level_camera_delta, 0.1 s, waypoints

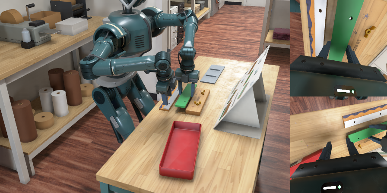R 81 651 1236, 11 95 29, 34 -31 89, 46. L 185 712 1399, 0 100 0, 93 0 -36, 49. Base. Camera 760, -1 46 89, 100 3 0

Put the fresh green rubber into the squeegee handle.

R500500501499500501500 L500502500500501500483 B500500500
